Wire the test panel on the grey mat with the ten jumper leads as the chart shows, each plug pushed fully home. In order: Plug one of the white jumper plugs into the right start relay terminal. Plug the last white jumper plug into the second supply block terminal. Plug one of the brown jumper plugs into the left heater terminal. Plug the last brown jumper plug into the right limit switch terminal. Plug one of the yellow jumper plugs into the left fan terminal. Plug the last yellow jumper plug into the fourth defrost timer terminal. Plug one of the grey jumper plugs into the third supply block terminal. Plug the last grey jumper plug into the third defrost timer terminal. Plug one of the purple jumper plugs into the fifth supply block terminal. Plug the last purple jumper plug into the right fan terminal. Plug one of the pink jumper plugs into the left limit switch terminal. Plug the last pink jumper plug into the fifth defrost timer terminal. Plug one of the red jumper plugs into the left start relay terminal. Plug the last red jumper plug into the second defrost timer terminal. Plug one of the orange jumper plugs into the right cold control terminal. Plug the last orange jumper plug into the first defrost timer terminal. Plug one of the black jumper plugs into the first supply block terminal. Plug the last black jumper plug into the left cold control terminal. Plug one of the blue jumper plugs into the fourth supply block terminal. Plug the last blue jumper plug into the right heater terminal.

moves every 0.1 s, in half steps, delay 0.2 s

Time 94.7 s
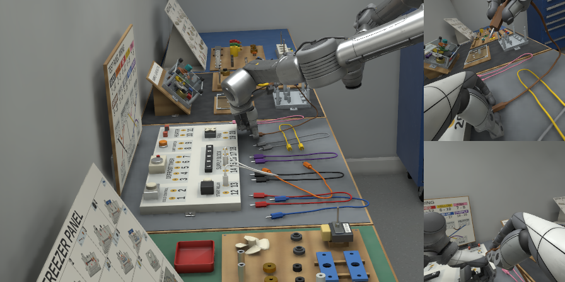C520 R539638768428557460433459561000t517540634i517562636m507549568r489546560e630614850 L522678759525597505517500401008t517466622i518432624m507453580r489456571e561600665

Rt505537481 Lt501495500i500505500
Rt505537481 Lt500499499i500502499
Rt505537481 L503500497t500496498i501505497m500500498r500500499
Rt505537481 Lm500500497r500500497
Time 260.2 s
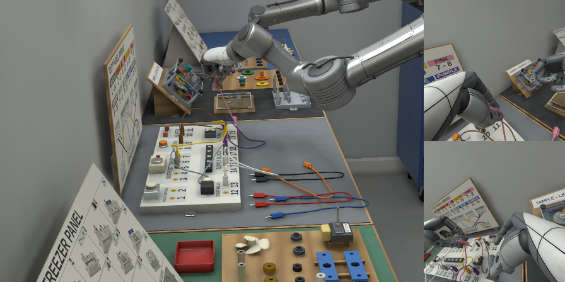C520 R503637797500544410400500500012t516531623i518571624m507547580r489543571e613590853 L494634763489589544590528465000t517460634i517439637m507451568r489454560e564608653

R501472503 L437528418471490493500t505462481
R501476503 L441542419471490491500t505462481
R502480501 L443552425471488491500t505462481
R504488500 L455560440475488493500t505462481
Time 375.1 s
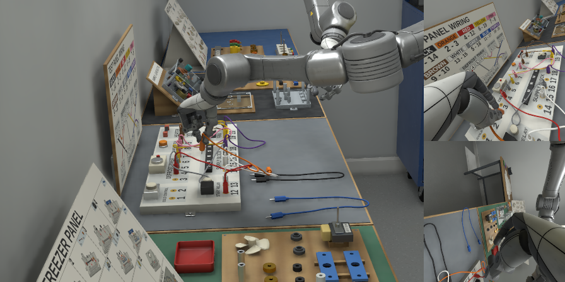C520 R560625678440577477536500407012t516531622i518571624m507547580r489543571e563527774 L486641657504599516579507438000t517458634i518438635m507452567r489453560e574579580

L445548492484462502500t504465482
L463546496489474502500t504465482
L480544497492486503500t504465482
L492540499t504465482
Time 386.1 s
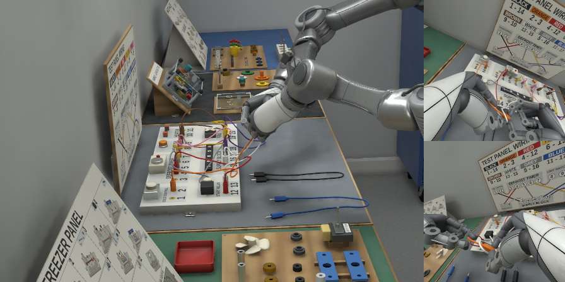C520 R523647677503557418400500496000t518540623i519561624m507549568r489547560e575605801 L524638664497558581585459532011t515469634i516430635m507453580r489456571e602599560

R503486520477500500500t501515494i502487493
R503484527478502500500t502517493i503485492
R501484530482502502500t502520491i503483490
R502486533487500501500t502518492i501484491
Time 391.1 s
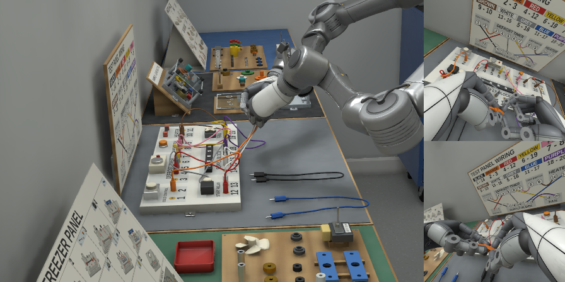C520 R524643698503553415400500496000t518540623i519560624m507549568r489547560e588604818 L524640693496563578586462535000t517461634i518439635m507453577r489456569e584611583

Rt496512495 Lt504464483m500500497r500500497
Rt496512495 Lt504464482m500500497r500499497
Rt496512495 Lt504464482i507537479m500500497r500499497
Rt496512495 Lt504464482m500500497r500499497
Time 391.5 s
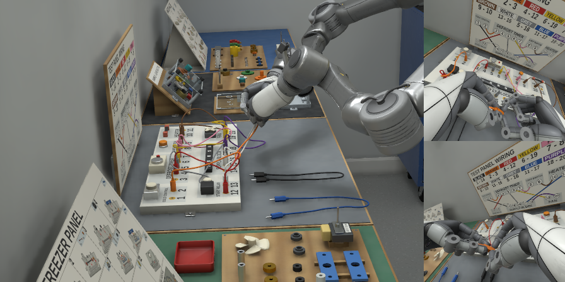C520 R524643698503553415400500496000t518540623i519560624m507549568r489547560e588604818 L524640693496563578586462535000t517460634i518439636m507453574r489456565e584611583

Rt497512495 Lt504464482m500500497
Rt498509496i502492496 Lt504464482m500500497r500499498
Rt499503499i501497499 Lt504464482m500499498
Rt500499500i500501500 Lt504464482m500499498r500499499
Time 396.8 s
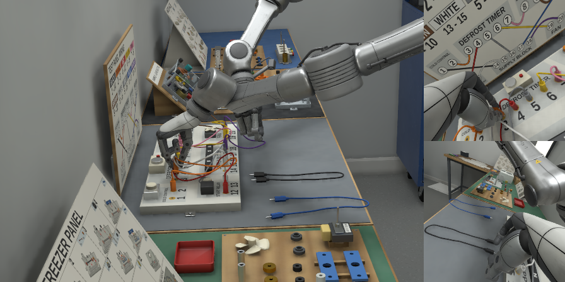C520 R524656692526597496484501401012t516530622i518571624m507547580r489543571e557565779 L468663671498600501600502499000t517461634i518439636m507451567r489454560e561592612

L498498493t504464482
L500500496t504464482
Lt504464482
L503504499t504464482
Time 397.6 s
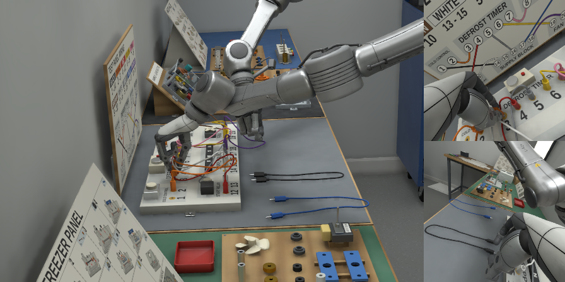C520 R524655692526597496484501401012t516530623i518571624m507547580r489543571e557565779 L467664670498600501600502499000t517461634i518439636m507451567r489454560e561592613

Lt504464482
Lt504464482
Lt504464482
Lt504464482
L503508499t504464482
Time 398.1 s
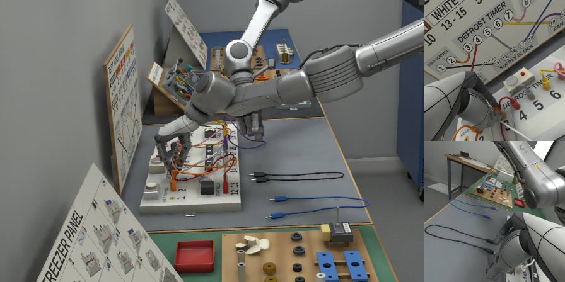C520 R524655692526597496484501401012t516530623i518571624m507547580r489543571e557565779 L467664670498600501600502499000t517461634i518439636m507451567r489454560e561593613

L503512499t504464482
L503516499t504464482
L501516498t504464482
L503518499t504464482
L503520499t504464482
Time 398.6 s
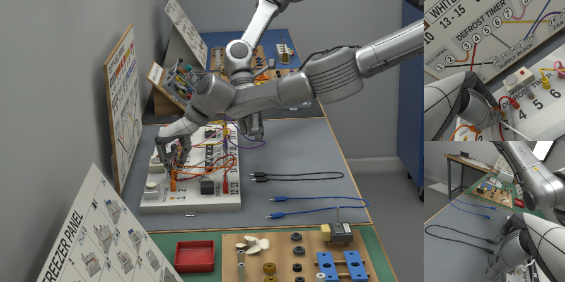C520 R524655692526597496484501401012t516530623i518571624m507547580r489543571e557565779 L467666670498600501600502500000t517461634i518439635m507451567r489454560e561594613

Lt504464482
Lt504464482
Lt504464482
Lt504464482
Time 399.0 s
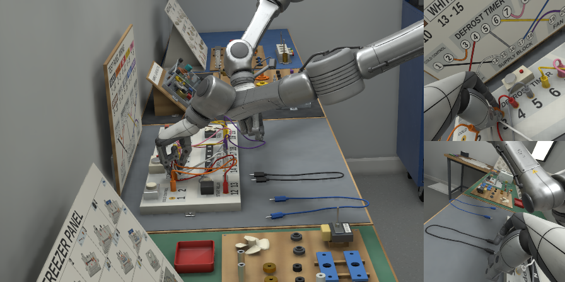C520 R524655692526597496484500401012t516530622i518571624m507547580r489543571e557565779 L467667670498600502600503499000t517461634i518439635m507451567r489454560e561595614

Lt504464482
Lt504464482
Lt504465483i507536480
L503504499t503474489i505527487m500500502r500501502
L503498499t500492497i501507496m500502507r500503506
L501498498t499506500i499493500m500502508r500501508
Lt499507500i499491500r500500507
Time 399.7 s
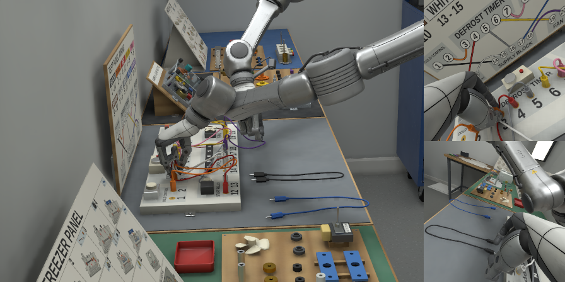C520 R524655692526597496484501401012t516530622i518571624m507547580r489543571e557565779 L467667670498600502600502499000t517461634i517439635m507451568r489454561e561595614

L503494499t499507501i499490501r500500505
L504490500t499505500m499500502r500501503
L504480501i500499500m499500502
L502470501t500502500m500500502
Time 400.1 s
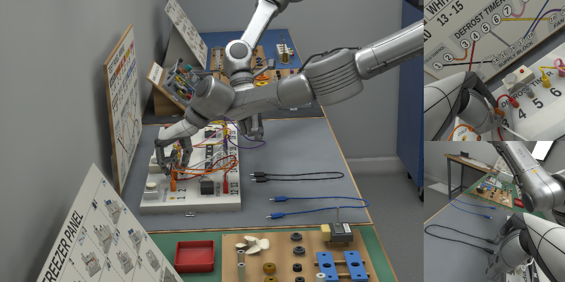C520 R524655692526597496484501401012t516530622i518571624m507547580r489543571e557565779 L466667670498600501600502500010t515468634i517431635m507453576r489456570e561595614

L503456499t500499500m500500502e493472497
L507444498t500498500m500500503e493468491
L523440496507504505500e504472463
L542442491514506509500
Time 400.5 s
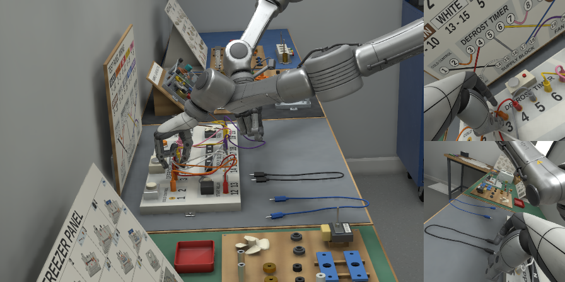C520 R524655692526597496484501401012t516530623i518571624m507547580r489543571e557565779 L466661670497600501600503499013t515471634i517429635m507453578r489457571e561591612

L572446480523510513500t500499500
L597446475530514516500
L612452470535514515500
R501496498 L617458470537514514500
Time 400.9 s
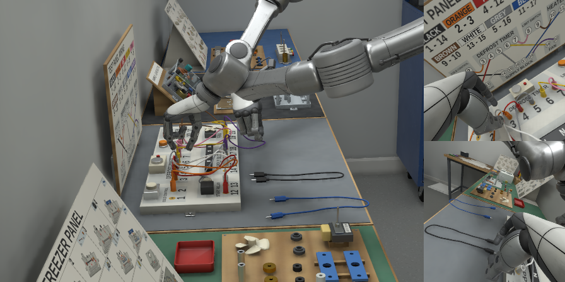C520 R524655692526597496484500401012t516530622i518571624m507547580r489543571e557565779 L475648668491599511599510496011t515469634i517429635m507453580r489457571e566587596

R497492490500498500500 L618466472537512514500e603534398
R493488480500496500500 L620470473540512513500e609536411
R487504461499492502500 L621478474539510511500
R481524443499488502500 L620486473539508509500
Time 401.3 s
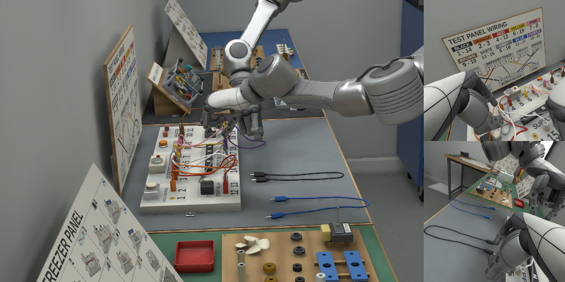C520 R523655690526597496484501401012t516530623i518571624m507547580r489543571e557565778 L499638663480591537596525491011t515468634i517429635m507453580r489457571e586593570

R478542436500484500500 L607496477536508507500
R477550438500484500500 L591506479530506505500
R485548456497490501500 L562516489520504503500
R492538476499494502500 L534522496510502502500
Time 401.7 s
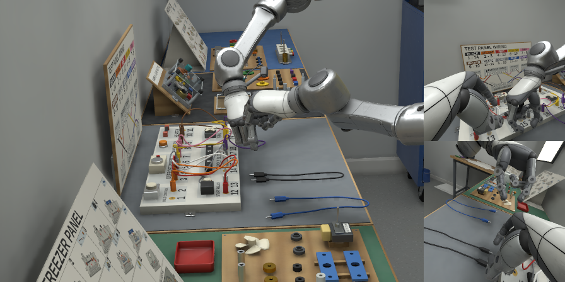C520 R519659679526596499493500400012t516530622i518571624m507547580r489543571e555572764 L523634658476576561594534494011t515468634i517429635m507453580r489457571e613604556

R497520492 L516516504
R502506501499500502500
hold
hold
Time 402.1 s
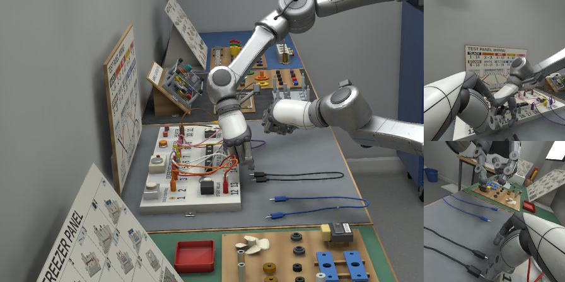C520 R517668672527596500499500400012t516530623i518571624m507547580r489543571e556583752 L532637657476570568593537495011t515468634i517429635m507453580r489457571e626612556

R513510501t500502500i500498500
R521522502i500499500
R520528503t501505499i501496499m500500499r500500499
R513526505501502503500t500502500i500498500m500500501r499500500
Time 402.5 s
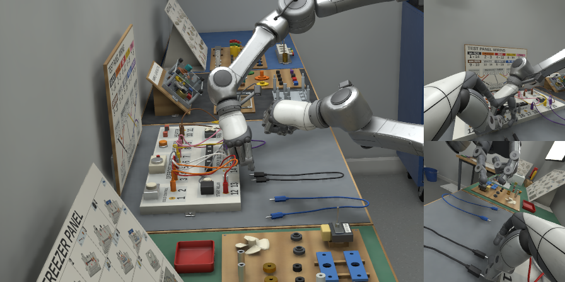C520 R517669672526597499499500400012t516531623i518571624m507547580r489543571e556583753 L532637657476569568593537495011t515468634i517429635m507453580r489457571e626612556

R509522504t500502499i500498499m500500501r500500501
R504514501t500505498i500495498m500500499r500500499
R503512497t500501500i500499500m500501500r501500500 L502498501
R502510494t500504499i500497499m500500499r500500499
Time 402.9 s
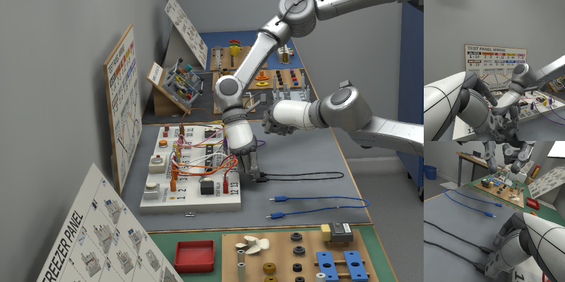C520 R520675672525597500498500400007t517534622i518568623m507547580r489543571e556586754 L532637657476569568593536495011t515468634i517429635m507453580r489457571e626612556

R503508493t500498501i500502501m499500501r500500501
R503506493i500501501
R502504494t499497501
R503506499
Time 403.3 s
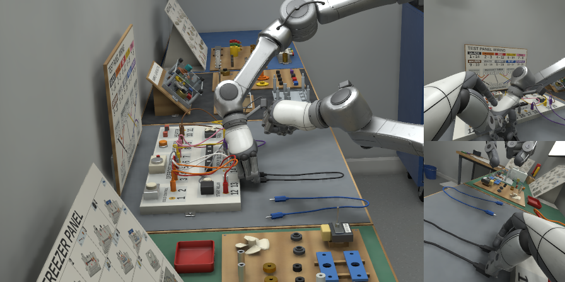C520 R520677671525597500498500400003t518537621i519565623m507547579r489543571e557589751 L532637656476569568593536495011t515468634i517429635m507453580r489457571e626612556

Rt500498501
hold
hold
hold
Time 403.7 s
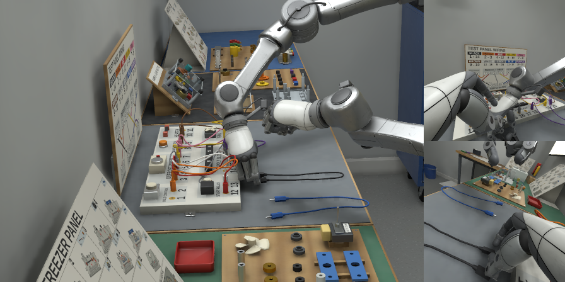C520 R520677670525597500498501400006t517534622i519567624m506547580r489543571e557589750 L532637656476569568593537495011t515468634i517429635m507453580r489457571e626612556

Rt500501500i500497500
Ri500495500
Ri500495500
Ri500495500
Ri501495500
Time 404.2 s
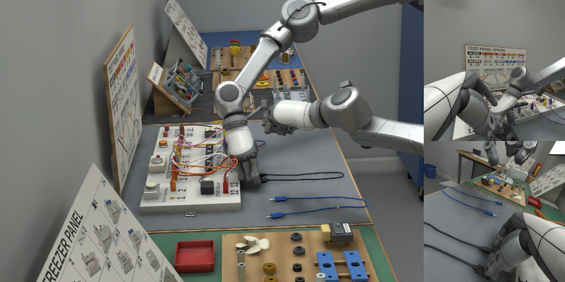C520 R520678670525597501498501400005t517535622i519565624m506547580r489543571e557589750 L532637657476569568593537495011t515468634i517429635m507453580r489457571e626612556

Ri501494500
Ri501494500
Rt500504499i500497498m500501500r500500499
Rt501506498i501497496m500500497r500500497
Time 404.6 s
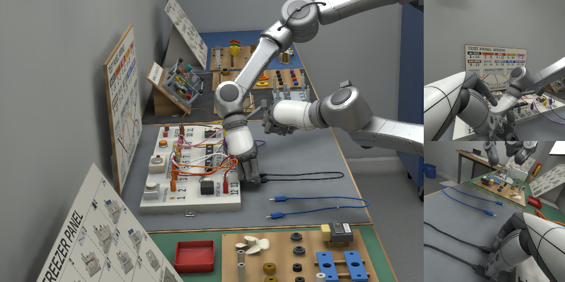C520 R520678670525597501498501400002t517535622i519559625m506546580r489543571e557589750 L532637657476569568593537495011t515468634i517429635m507453580r489457571e626612556

Rt501508498i501495497
Rt501507498m500500497r500500497
Rm500500497r500501497
Rt501507498i501494497m500500497
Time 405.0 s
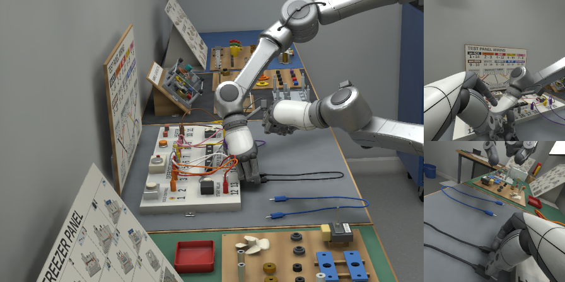C520 R520678670525597501498501400000t517536622i520558623m506547578r489543569e557589750 L532637657476569568593537495011t515468634i517429635m507453580r489457571e626612556

Rt501508498i501493497m500500497r500501497
Rt501509497i501493496m500500497r500501497
hold
Rt501510496i501491495m500500497r500501498
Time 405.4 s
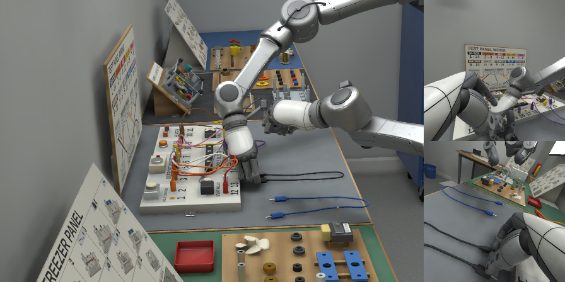C520 R520678670525597501498501400000t517537622i520558624m507547574r489544566e557589750 L532637657476569568593537495011t515468634i517429635m507453580r489457571e626612556

Rt501511496r500501498
Rt501511496m500501497r500501498
R503502503t501513495i502489494m500501499 L500500504
R503494503t501513495m500501500r500500501 L498504510
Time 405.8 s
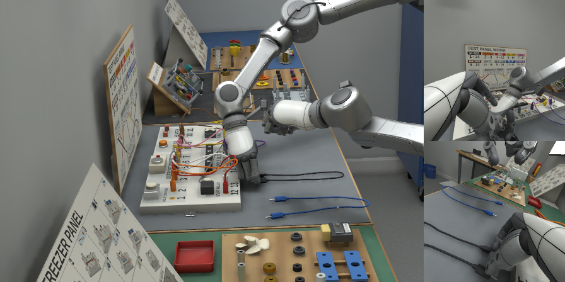C520 R520678670525597501498501400000t517537622i519558624m507547571r489546563e557589750 L532637657476569568593537495011t515468634i517429635m507453580r489457571e626612556

R503484503496502499500t501514495i502488493m500500502r500499501 L497510514501500498500
R503474503497504497500t502515495i503487493 L497512514
R503468503498510493500t501513495i502489494m500500499r500500499 L500510511
R503470503498522484500t501510496i502491495m500501498
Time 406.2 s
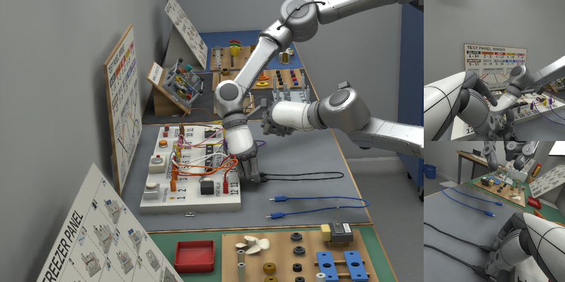C520 R520676670525597500498500400000t517537622i519558624m507548570r489546562e557588751 L531639658477569568593536496011t515468634i517429635m507453580r489457571e625613557

R502472505496532477500t501511496i502490495 L503500503
R502472507494540472500t501511496r500501499
R501468509490544470500t501513495i502488493
R503468508487544472500t502515494i503486492
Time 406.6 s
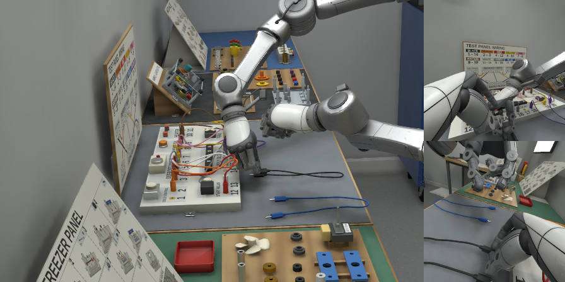C520 R520670670535593494483500402000t517537622i519558624m507549568r489546561e556585755 L531640659477569568593536496011t515468634i517429635m507453580r489457571e624615558

R507470509487542473500t502517493i504484490
R507470509484544475500t502519492i504482489
R509472510480544475500t502521491i504480488m500500499
R511472511479544477500t502522491i504480487
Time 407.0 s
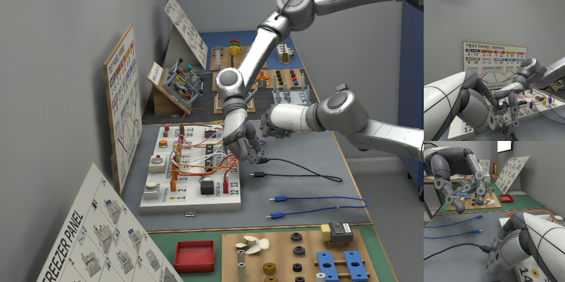C520 R521663670549583473452500412000t517537622i519558624m507549568r489547561e556583766 L531640659477569568593536496011t515468634i517429635m507453580r489457571e624615558

R515474510476542478500t502522491
R518474509476542480500t502522490
R521476508475544482500t502522490
R522476504473542486500t503522490
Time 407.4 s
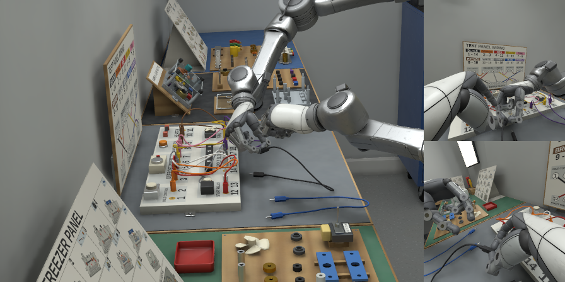C520 R523657671549568445426499433000t517538623i520558624m507549567r489547561e561588782 L531640659477569568593536496011t515468634i517429635m507453580r489457571e624615558

R523482500475538488500t503522490
R519492495478530491500t503522490
R513498494484520496500t503521490
R508500497492510499500t503521490
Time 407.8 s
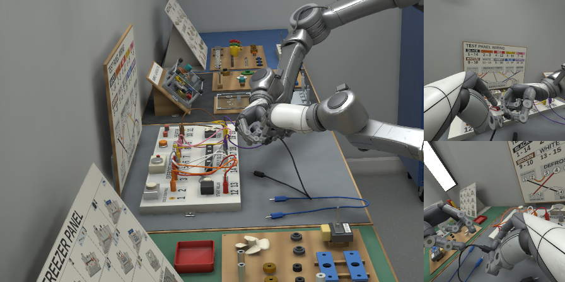C520 R525651671537552424410500456000t518538623i520558624m507549567r489547561e572604795 L531640659477569568593536496011t515468634i517429635m507453580r489457571e624615558

Rt502519491i503481488
R503500499t502517493i503483490r500500499
Rt502512495i502489493
Rt501510496i501490494
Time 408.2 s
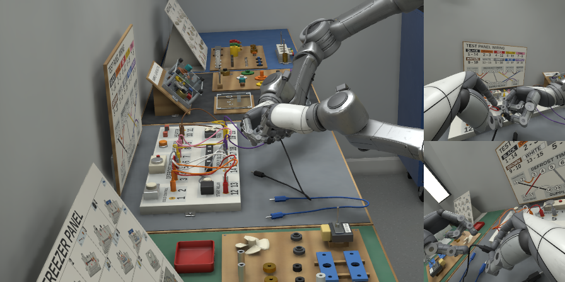C520 R527651670529544415405499468000t518538623i520558624m507549567r489547561e578614797 L531640659477569568593536496011t515469634i517429635m507453580r489457571e624615558

Rt501510496
hold
hold
hold
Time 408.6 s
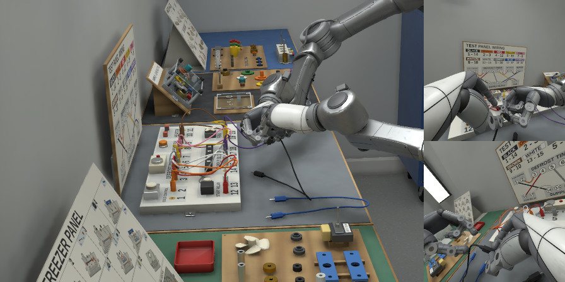C520 R527651670529544415405499468000t517537623i519558624m507549567r489547560e578615797 L531640659477569568593536496011t515469634i517429635m507453580r489457571e624615558

Lt500500501
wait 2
L502506516491496501500t500499500e479500509
L501514530485492501500e465506519
L498520533489494500500t500499499e469520525
L495524530
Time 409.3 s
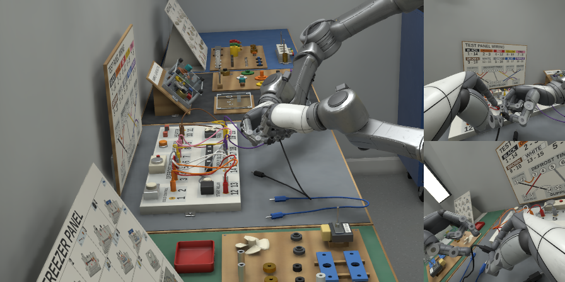C520 R527651670529544415405499468000t517537623i519558624m507549567r489547560e578615796 L531641660476571566593536496011t515469635i517429635m507453580r489457571e623615558

Rt502513495i503488493 L494520521
Rt502515494i503486492 L497512514
Rt502513495i502487493 L500504506
Rt502510496i500490495 L503500503
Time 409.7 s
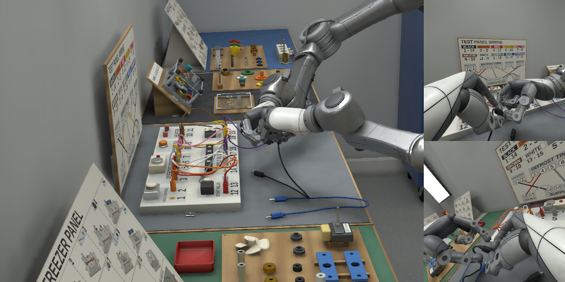C520 R527651670529544415405499468000t517537623i522558624m507549567r489547560e578615797 L529646666474574562593535497011t515469634i517429635m507453580r489457571e619620563

Ri501490495
hold
L501498503t500499500i499501500
Lt501496500i500505500
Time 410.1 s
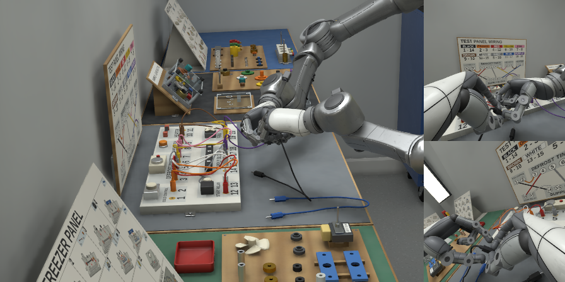C520 R527651670529544415405499468000t517537623i520558624m507549567r489547560e578615796 L529647666474574562593536497011t515468634i517429635m507453580r489457571e619621564

hold
Lt501496500i501505500
Lt501496500i501505500
Li500505500
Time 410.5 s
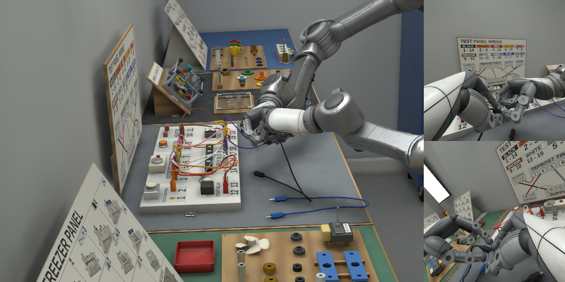C520 R527651670529544415405499468000t517537623i519558624m507549567r489547560e578615796 L529647667474574562593535497005t516465634i517434636m507453581r489457571e618621564

Lt500501500i500506500
hold
L502500501t501486496i502514495m500500498r500500499
Lt503471488i505525487m500500496r500500497
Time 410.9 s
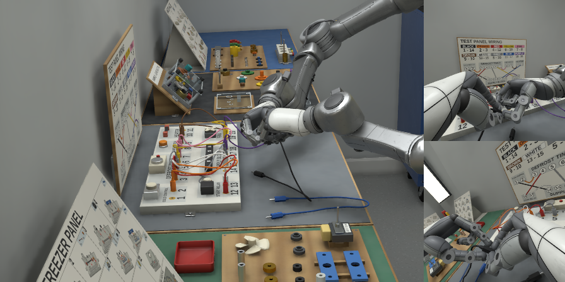C520 R527651670529544415405499468000t517537623i519558624m507549567r489547560e578615796 L529646667474574562593536497003t516464634i517438636m507453581r489457571e618621564

Lt505461481i507534480
Lt504463482m500500497r500500497
Lt504464483m500500497r500500497
Lt504465483m500500497r500500497
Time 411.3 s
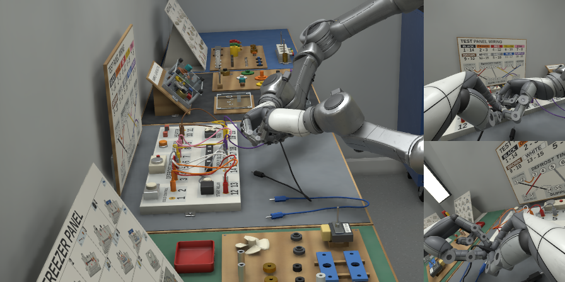C520 R527651670529544415405499468000t517537623i519558624m507549567r489547560e578615796 L529647666474574562593536497000t517461634i518440635m507453577r489456568e619621564

Lt504464483m500500497r500500497
Lt504464483m500500497r500499497
Lt504464483m500500497r500499497
Rt501508497i501493496 Lt504465482m500500497r500499497
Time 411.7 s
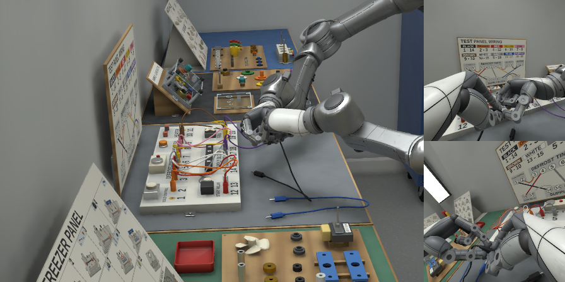C520 R527651670529544415405499468000t517537623i519558624m507549567r489547560e578615796 L529647666474574562593536497000t517461634i518440635m507453574r489456565e619621564

Rt500503499i500497499 Lt504465482m500500497r500499498
Rt500499500i500501500 Lt504465482m500499497
Lt504465483r500498499
Rt500499500i500501500 Lt504465483m500499499
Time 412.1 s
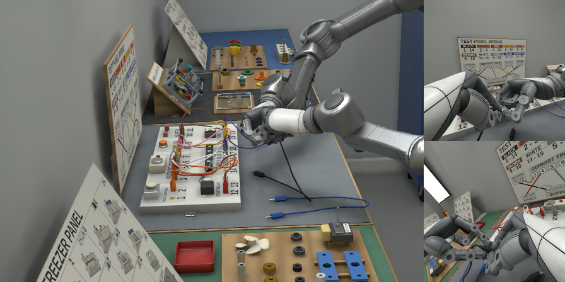C520 R527651670529544415405499468000t517537623i519558624m507549567r489547560e578615796 L529647666474574562593536497000t517461634i518439635m507453569r489455561e619621564

Rt500499500i500501500 Lt504465483
Rt499497500i499503500 Lt504465483
Rt499494500i499510500m500499503r500499503 Lt504465483
Rt499493500i498514499m500499505r500497506 Lt504465483
Rt499496499i499508499m500500506r500497507 Lt504465483
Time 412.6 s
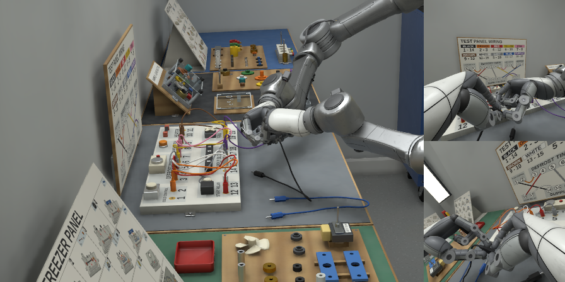C520 R527651670529544415405499468003t517535623i519560624m507549567r489547560e578615797 L529647666474574562593535497000t517461634i518439635m507452568r489453560e619621564

Rt500499500i500502500m500500507r500498507 Lt504465483
Rt500502499m500500506r500500505 Lt504465483
R503498503t500502500m500499505r500500503 Lt504465483
R500496511m500500502r500500502 L502496501t504465483
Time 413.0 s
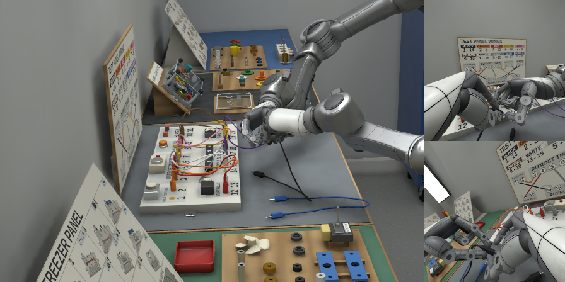C520 R527651670529544415405499468015t516529622i518572623m507548574r489543568e578615796 L529647666474574562593535497000t517461634i518439635m507452568r489453560e618621564

R494494521m500500502 L503492499t504465483
R489488541 L506486496t504465483
R484486554 L507482494t504465483
R487490546506504502500 L507476492t504465483
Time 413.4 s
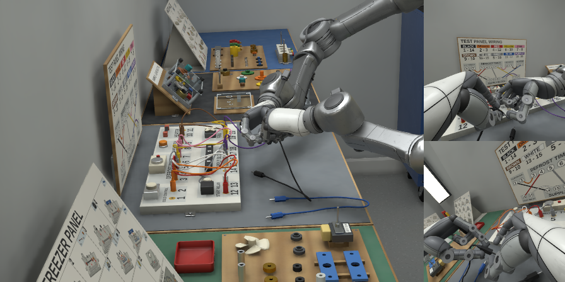C520 R526650672529544415405499468012t516531622i518571624m507547579r489543571e578614798 L529646666474574562593535497000t517461634i518439635m507452568r489453560e618620564

R492496533516510504500 L506472490t504465483
R495502519528516506500 L506474490t504465483
R493508512537518510500 L506476490t504465483
R495512509543512510500 L505480491t504465483
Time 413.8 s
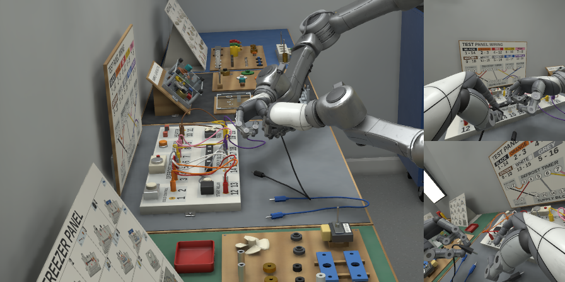C520 R523649681525549416404499471012t516531622i518571624m507547580r489543571e579607804 L530642664474574562593535497000t517461634i518439635m507452568r489453560e619617561

R493516506548506510500e436384460 L505484493t504465483
R492518505551496511500e433376440 Lt504465483
R490518503551486511500e442384428 L503496499t505465483
R493518502547476512500e452394424 Lt505465483
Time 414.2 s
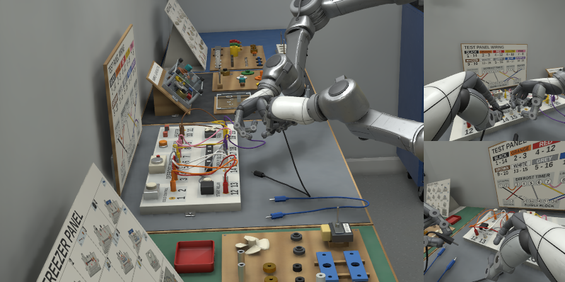C520 R521653684513573433402499480012t516531622i518571624m507547580r489543571e569590801 L531638662474574562593535497000t517461634i518439635m507452568r489453560e619613559

R493516502543470512500e459406418 Lt505465483
R496516500537466514500e470420422 Lt505465483
R496514499535462515500e477434420 Lt505465483
R498514499532460517500e485450434 Lt505465483
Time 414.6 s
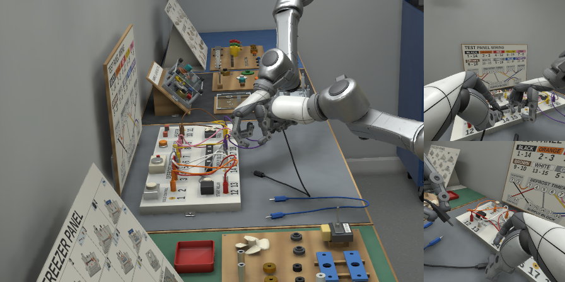C520 R519659685513592464406499465012t516531622i518571624m507547580r489543571e559568786 L531638662474574562593535497000t517461634i518439635m507452568r489453560e619613558

R501512498528458515500e489464440 Lt505465483
R501512498522460515500e493476452 Lt505465483
R500510500518464515500 Lt505465483
R504518501511474511500 Lt505465483
